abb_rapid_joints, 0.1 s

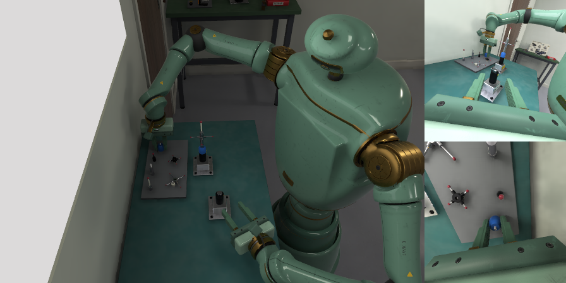R joints 111 54 -121 97 -108 81 128, 498 -326 29, 0 0 -100, 93 -36 0, 24. L joints 22 46 -32 116 134 -54 122, 400 75 96, 9 -99 -10, -100 -9 0, 44. Torso joints 312. Base. Camera 665 535 895, -29 -65 -70, -91 41 -1
T_ROB_R: MoveAbsJ [110.7,53.6,-121.3,97.1,-107.7,80.7,128.3], vmax, fine, tool0;
T_ROB_R: g_MoveTo 23.7;
T_ROB_L: MoveAbsJ [22.3,45.8,-32.4,115.9,133.9,-53.9,121.9], vmax, fine, tool0;
T_ROB_L: g_MoveTo 44.3;
Set_torso [312.4];
Set_base [0.0,0.0,0.0];

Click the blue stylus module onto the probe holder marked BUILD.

T_ROB_R: MoveAbsJ [115.3,53.5,-120.7,98.6,-106.9,85.6,123.0], vmax, fine, tool0;
T_ROB_R: g_MoveTo 0.3;
T_ROB_L: MoveAbsJ [22.3,45.8,-32.4,115.9,134.0,-53.9,121.9], vmax, fine, tool0;
